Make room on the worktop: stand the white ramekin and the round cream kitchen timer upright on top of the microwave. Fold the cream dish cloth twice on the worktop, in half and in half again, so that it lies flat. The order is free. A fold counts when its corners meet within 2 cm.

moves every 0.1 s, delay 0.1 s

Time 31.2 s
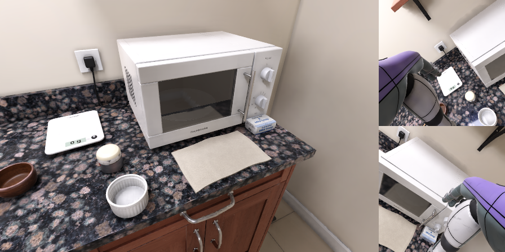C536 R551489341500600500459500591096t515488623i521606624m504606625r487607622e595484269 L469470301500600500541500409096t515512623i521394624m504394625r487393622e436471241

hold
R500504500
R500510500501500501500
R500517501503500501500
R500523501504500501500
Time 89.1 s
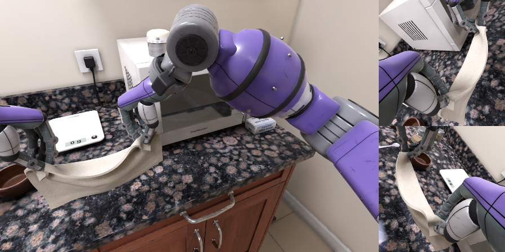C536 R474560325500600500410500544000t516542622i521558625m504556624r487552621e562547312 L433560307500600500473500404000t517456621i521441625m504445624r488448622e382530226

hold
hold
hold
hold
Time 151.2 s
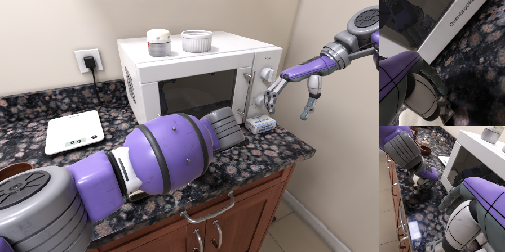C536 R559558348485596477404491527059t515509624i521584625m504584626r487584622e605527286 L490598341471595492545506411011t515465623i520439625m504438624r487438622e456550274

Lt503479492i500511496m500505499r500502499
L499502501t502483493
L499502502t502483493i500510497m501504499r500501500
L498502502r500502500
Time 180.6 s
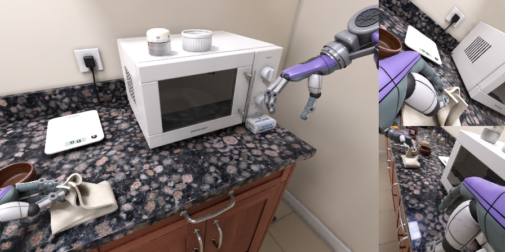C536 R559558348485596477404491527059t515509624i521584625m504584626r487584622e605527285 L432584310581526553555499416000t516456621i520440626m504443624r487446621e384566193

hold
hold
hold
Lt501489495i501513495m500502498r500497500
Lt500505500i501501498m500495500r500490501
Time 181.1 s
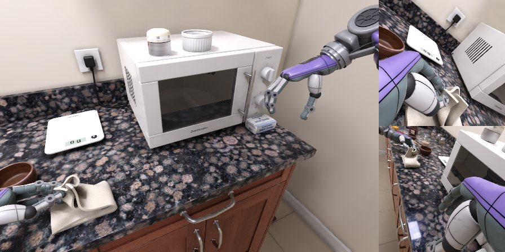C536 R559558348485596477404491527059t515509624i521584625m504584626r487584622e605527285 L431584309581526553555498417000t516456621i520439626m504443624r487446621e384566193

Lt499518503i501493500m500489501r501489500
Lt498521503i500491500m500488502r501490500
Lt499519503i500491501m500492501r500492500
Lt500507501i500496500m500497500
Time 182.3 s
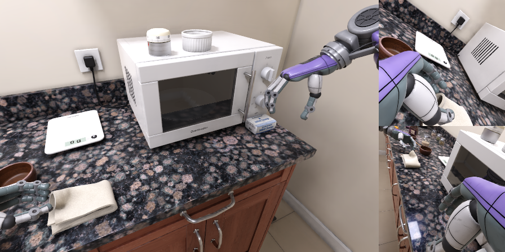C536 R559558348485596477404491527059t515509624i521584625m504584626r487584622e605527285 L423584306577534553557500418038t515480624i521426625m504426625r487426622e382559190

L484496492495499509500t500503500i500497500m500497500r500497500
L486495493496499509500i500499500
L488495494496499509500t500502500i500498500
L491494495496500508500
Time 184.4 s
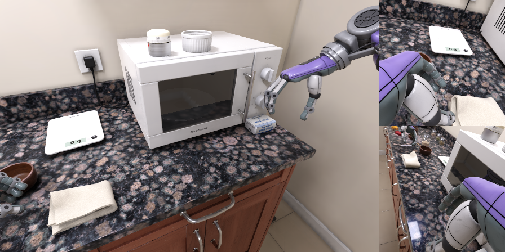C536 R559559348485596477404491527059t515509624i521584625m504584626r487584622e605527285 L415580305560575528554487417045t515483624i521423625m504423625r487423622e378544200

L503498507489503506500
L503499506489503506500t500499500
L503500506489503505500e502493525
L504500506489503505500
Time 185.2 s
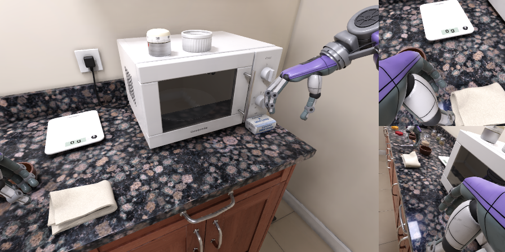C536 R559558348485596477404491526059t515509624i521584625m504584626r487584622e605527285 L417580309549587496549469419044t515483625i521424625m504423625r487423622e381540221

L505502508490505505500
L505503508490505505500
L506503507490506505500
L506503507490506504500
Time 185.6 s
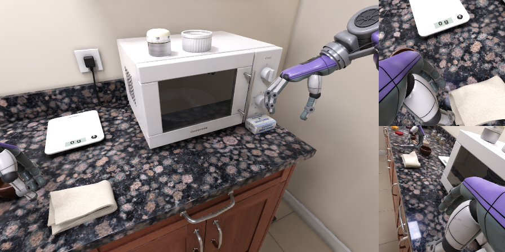C536 R559558348485596477404491527059t515509624i521584625m504584626r487584622e605527285 L419582311541589479545460421044t515483625i521424625m504423625r487423622e385539233

L505504507491505504500
L505504506493505504500
L504503504494504503500
L503502503495503502500
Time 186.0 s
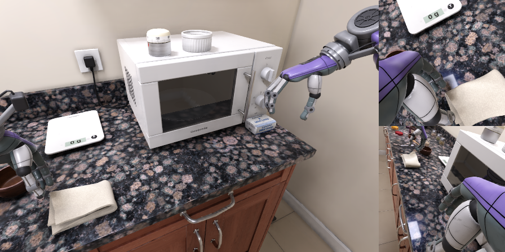C536 R559558348485596477404491527059t515509624i521584625m504584626r487584622e605527285 L421583314534587465542453422044t515483625i521424625m504423625r487423622e390537241

L502502502497502502500
hold
hold
L500500500500500500500
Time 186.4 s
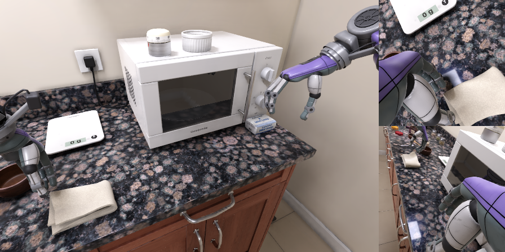C536 R559558348485596477404491527059t515509624i521584625m504584626r487584622e605527285 L422584314531586461541450423044t515483625i521424625m504423625r487423622e392537243

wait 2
L501502500
L502505500
L504509501
L505512501
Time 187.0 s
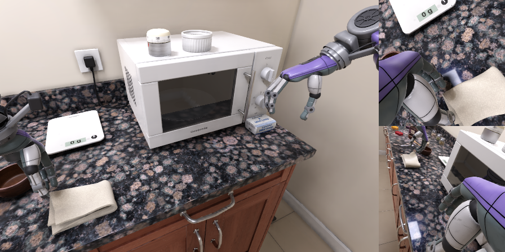C536 R559558348485596477404491527059t515509624i521584625m504584626r487584622e605527285 L423585314531586461541450424044t515483625i521424625m504423625r487423622e392538243

L505513501
L505512500
L505510500
L504508500
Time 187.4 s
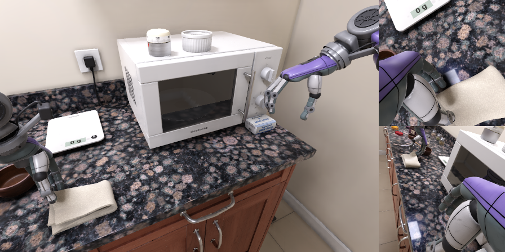C536 R559558348485596477404491527059t515509624i521584625m504584626r487584622e605527285 L425590314531586461541450424044t515483625i521424625m504423625r487423622e392541244

L502506500
L502504500
hold
hold
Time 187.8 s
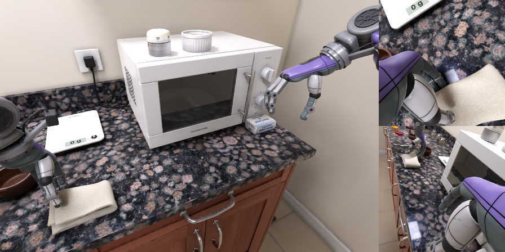C536 R559558348485596477404491527059t515509624i521584625m504584626r487584622e605527285 L426592314531586461541450423044t515483625i521424625m504423625r487423622e393542244

Lt500497500i500503500m500503500r500503500
Lt501496500i500502500m500501500
Lt501491499i500505500m500502500
Lt500498500i500501500
Lt500499500i500502500m500503500r500503500
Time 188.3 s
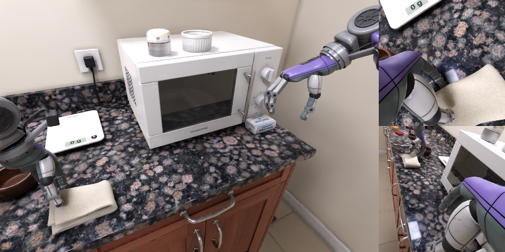C536 R559558348485596477404491527059t515509624i521584625m504584626r487584622e605527285 L426592314531586461541450423038t515478624i521426625m504425625r487426622e393542244

Lt499500500i500501500m500501500
Lt500494499i500504500m500502500r500505500
Lt500497500i500504500m500504500
Lm500505500
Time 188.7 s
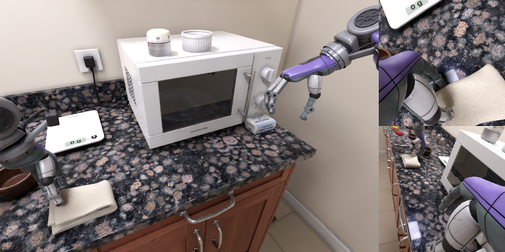C536 R559558348485596477404491527059t515509624i521584625m504584626r487584622e605527285 L426592314531586461541450424030t515474624i521430625m504427625r487430622e393542244

Lt500499500m500501500r500504500
Lt500493499i500505499m500501500r500505500
Lt500498500i500503500m500504500r500502500
Lt500497500i500503500m500502500r500503500
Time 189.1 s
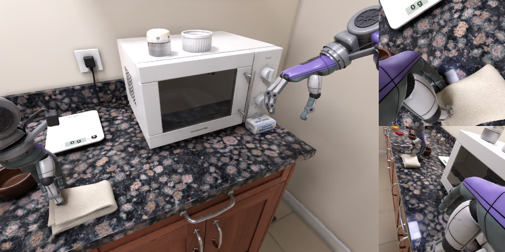C536 R559558348485596477404491527059t515509624i521584625m504584626r487584622e605527285 L426592314531586461541450424023t515470624i521434625m504430625r487435622e393541244

Lt501492498i500505499m500504499r500503500
Lt501485495i499509497m500505498r500504500
Lt501486496r500503500
Lm500504499r500502500
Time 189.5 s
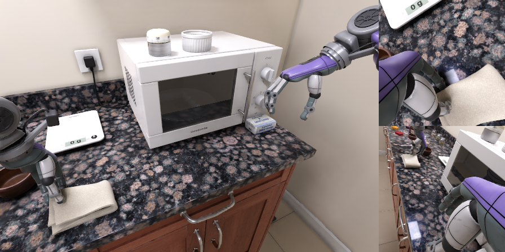C536 R559558348485596477404491527059t515509624i521584625m504584626r487584622e605527285 L426592314531586461541450424007t516461621i521441623m504436624r487438622e393541244

Li500504499r500502500
Lm500502500
Lt501494498i500506499r500502500
Lm500502500
Lt501493498r500502500
Li500506498m500502500
Lt501492497i500507498r500502500
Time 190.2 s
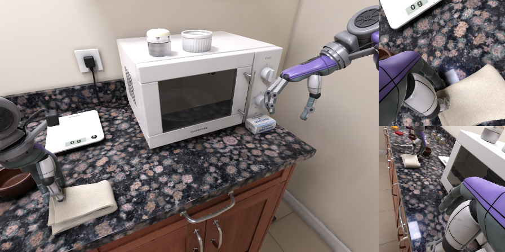C536 R559558348485596477404491527059t515509624i521584625m504584626r487584622e605527285 L426592314531586461541450423003t516459622i521442624m504441624r488443622e393541244

Lm500502500
Lt500491497
Lm500502500r500501500
Li500508498
Lm500502499r500501500
Lt501490497m501503499r500502500
L500500500499500500500i499508497
L500499499
L500498499498500499500t501489496i499509497m500503499
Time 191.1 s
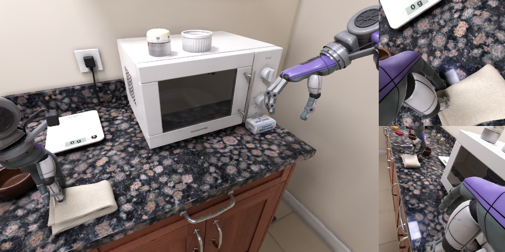C536 R559558348485596477404491527059t515509624i521584625m504584626r487584622e605527285 L426592314531586460541450424002t516459622i521442625m504442624r488445622e393541244

L500497499497500498500
L501496499497501498500r500501500
L501496499497501499500
L501497499497500499500m500503499
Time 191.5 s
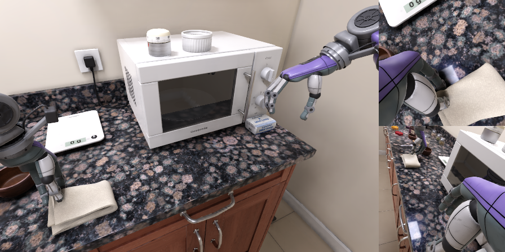C536 R559558348485596477404491527059t515509624i521584625m504584626r487584622e605527285 L426591314533584456539446426002t516459623i521442625m504442624r488446622e394541245

L501497498496500498500
L501498498496500498500i499510497e501495503
L501498498497500499500m500503499
L501499497497500499500
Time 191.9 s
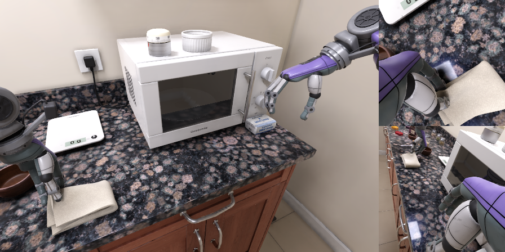C536 R559558348485596477404491526059t515509624i521584625m504584626r487584622e605527285 L427590313535581452538442428002t516459623i521442625m504442624r488446622e394540247

L502498497497500498500m500504499r500501500
L502500496496500498500
L501499497496500498500t501487496
L502499498497500499500i500510497
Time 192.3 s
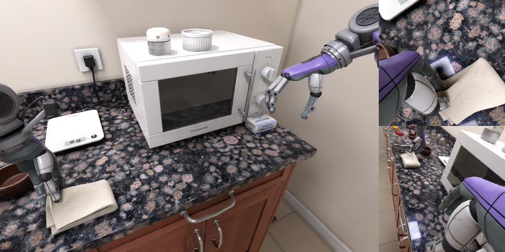C536 R559558348485596477404491527059t515509624i521584625m504584626r487584622e605527285 L427588311537577448537437432001t516460623i521443625m504443625r488447622e395539247

L502500498497500499500t501487495
L501501498497500499500i500511496m500504498r500501500
L500501498t501486494i499511496
hold
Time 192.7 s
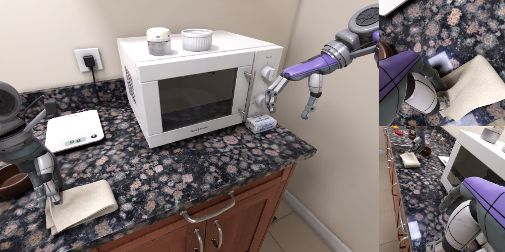C536 R559558348485596477404491527059t515509624i521584625m504584626r487584622e605527285 L428588310538574445536433435001t516460623i522443626m504443625r488448622e396539248

Lt501486495m501504499
hold
hold
L499500501r500501500
L498501501
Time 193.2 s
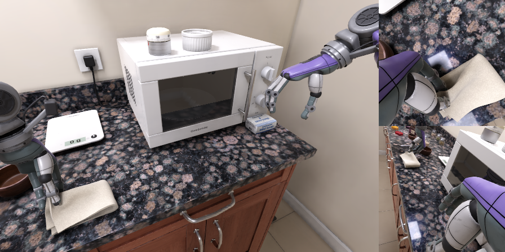C536 R559558348485596477404491527059t515509624i521584625m504584626r487584622e605527285 L428588310538574445536433435001t516460623i521443626m504444625r488448622e396539248

L497503502
L496505502i499511496
L496505503
L496505503
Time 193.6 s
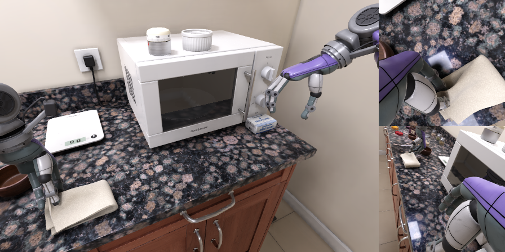C536 R559558348485596477404491527059t515509624i521584625m504584626r487584622e605527285 L427590310538574445536433435001t516459623i521443626m504444625r488449622e396539248

L497505502
L498504501
L499502501
hold
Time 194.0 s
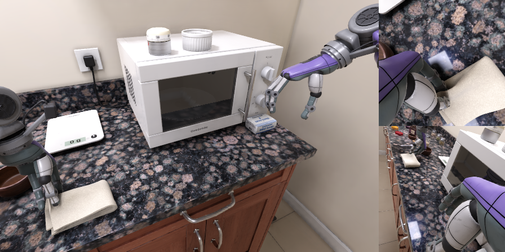C536 R559558348485596477404491527059t515509624i521584625m504584626r487584622e605527285 L426591311538574445536433435001t515460623i521443626m504444625r488449622e396540249

hold
L499500500
L497500501
L497500501
L497500501
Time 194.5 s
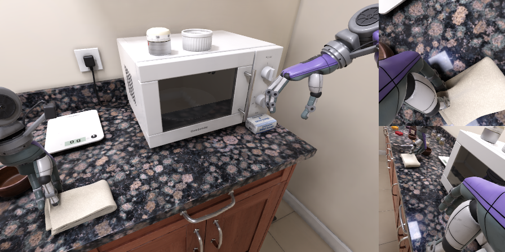C536 R559558348485596477404491527059t515509624i521584625m504584626r487584622e605527285 L425592312538574445536433435001t515460623i521443626m504444625r488449622e397540249

L497501501
hold
hold
hold
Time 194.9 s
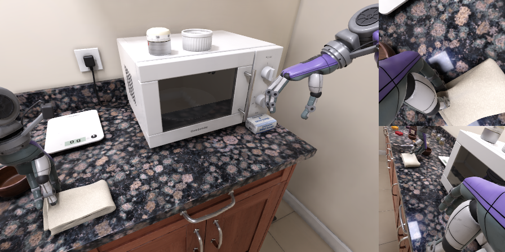C536 R559558348485596477404491527059t515509624i521584625m504584626r487584622e605527285 L424592312538574445536433435001t515460623i521443626m504444625r488449622e397540249

L499499500t501487495i500510496r500499500
L499498501t500495498i500505498m500501499r500496500
L499497502t500506500i500497499m500495500r500492500
L499497503t499506501i500498500m500497500r500492500
L498496504t499512501i500492500m500492500r500491499
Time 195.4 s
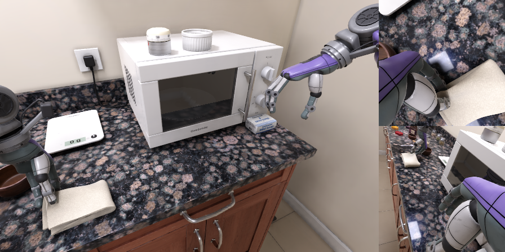C536 R559558348485596477404491527059t515509624i521584625m504584626r487584622e605527285 L423591313538574445536433435007t515463624i521441625m504440625r488442622e397540250

L498496505t500507501i500496500m500497500r500495500
L498497506t500508500i500492500m500493500r500492500
L497498506t500502500i500498500m500498500r500497500
L497498506501500500500t500506500i500494500m500494500r500493500
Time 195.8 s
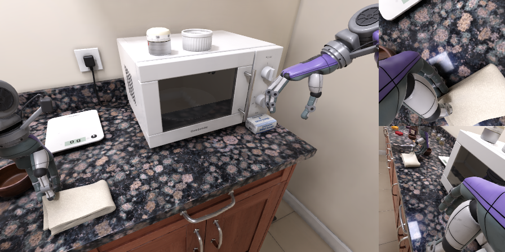C536 R559558348485596477404491527059t515509624i521584625m504584626r487584622e605527285 L422590315538574445536433435023t515472624i521434625m504434625r488434622e399539252

L498497505502500501500t500502500i500498500m500498500r500497500
L499496503503500501500t500506500i500494500m500494500r500494500
L499494501503500501500t500502500i500498500m500498500r500498500
L499492501504500502500t500505500i500495500m500495500r500495500
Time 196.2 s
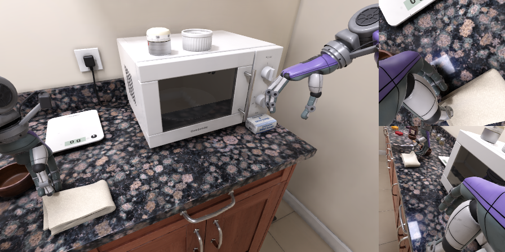C536 R559558348485596477404491527059t515509624i521584625m504584626r487584622e605527285 L422588317537577448536436432032t515477624i521429625m504429625r487429622e398538251

L499489500506500503500t500502500i500498500m500498500r500498500
L498488499507500504500t500505500i500496500m500496500r500495500
L498488499507500503500t500503500i500498500r500498500
L499488499507500502500t500504500i500496500m500496500r500496500
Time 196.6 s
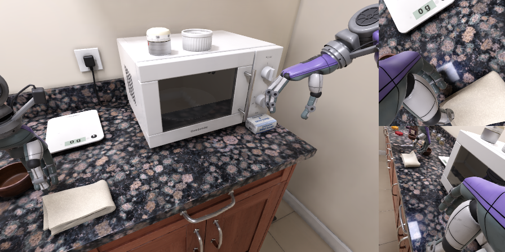C536 R559558348485596477404491527059t515509624i521584625m504584626r487584622e605527285 L421583317533583455539445426040t515481624i521425625m504425625r487425622e395536248

L499489497507499501500i500498500m500498500r500498500
L498489496508499501500t500503500i500497500m500497500r500497500
L497490496508500500500r500498500e490495485
L497491496508500499500t501502500i500498500m500498500r500498500
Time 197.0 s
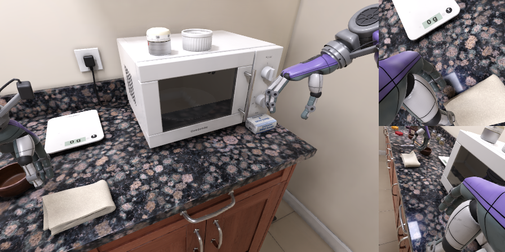C536 R559558348485596477404491527059t515509624i521584625m504584626r487584622e605527285 L420579316532588464541453421046t514484624i521423625m504423625r487422622e392535243

L498492496508499498500
L498494494508499498500r500499500
L497494494508500498500t500501500
L497495495506500498500
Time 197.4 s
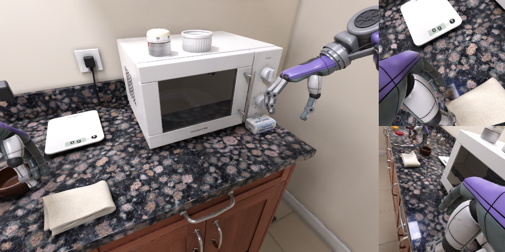C536 R559558348485596477404491527059t515509624i521584625m504584626r487584622e605527285 L419577314535591477540463416048t515485624i521421625m504421625r487421622e386536235

L499497497504500498500
L500498499
hold
L500500500
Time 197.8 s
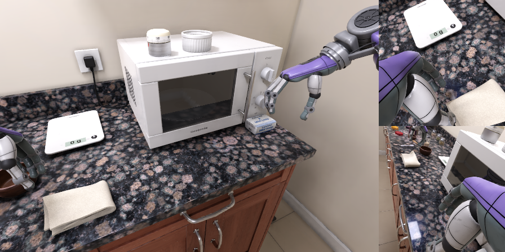C536 R559558348485596477404491527059t515509624i521584625m504584626r487584622e605527285 L419576314536591480539465415049t515485624i521421625m504421625r487421622e385536232

hold
L501501499
L506502496499500502500
L511504493498500504500
L516506490497500506500
L517508489497500507500
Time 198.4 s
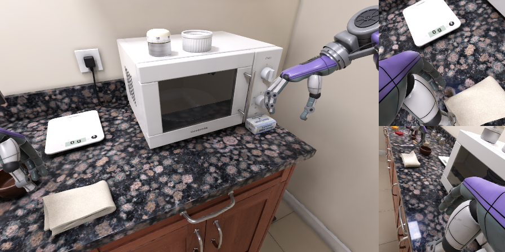C536 R559558348485596477404491527059t515509624i521584625m504584626r487584622e605527285 L422577312533592478541465415049t515485624i521421625m504421625r487421622e385536233

L514509490497500507500
L509508492496500507500
L507508494496500506500
L505507497497500505500
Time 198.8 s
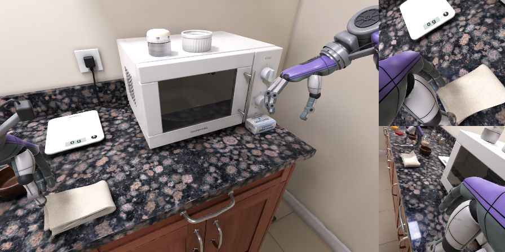C536 R558558348485596477404491527059t515509624i521584625m504584626r487584622e605527285 L427581307523594474544466417049t515485624i521421625m504421625r487420622e387536236

L502504499
hold
hold
L500501500
L500504500
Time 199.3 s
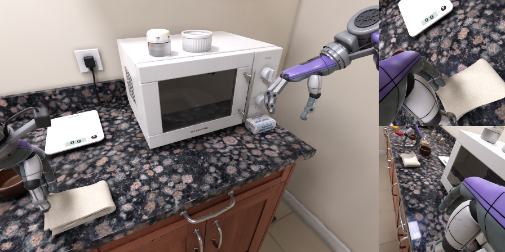C536 R559558348485596477404491527059t515509624i521584625m504584626r487584622e605527285 L427582307520594472546466418049t515485624i521421625m504421625r487420622e387536237

L499506500
L499506501
L499506502
L499506502
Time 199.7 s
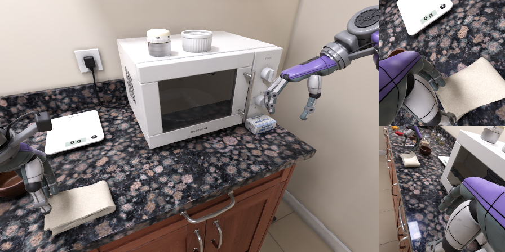C536 R559558348485596477404491527059t515509624i521584625m504584626r487584622e605527285 L427584307520594472546466418049t515485624i521421625m504421625r487420622e387537237

L499506501
L499506502
L499506502
L499505502e500498501
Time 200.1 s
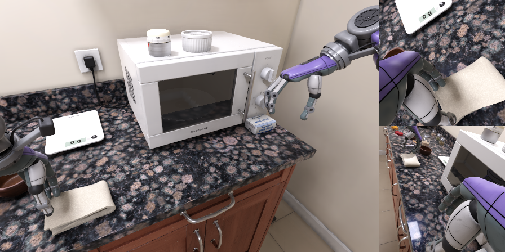C536 R559558348485596477404491527059t515509624i521584625m504584626r487584622e605527285 L427587308520594472546466418049t515485624i521421625m504421625r487420622e388539237

L499505502
L498505502
L499505502
L499506501
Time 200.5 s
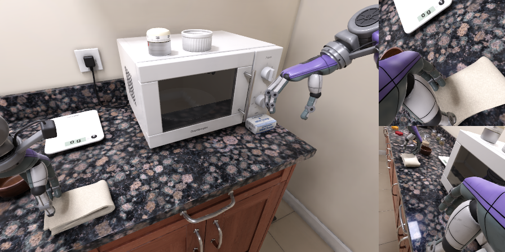C536 R559558348485596477404491526059t515509624i521584625m504584626r487584622e605527285 L426588308520594472546466418049t515485624i521421625m504421625r487420622e388538237

L499506501
L499506501
L499505501
L500504501
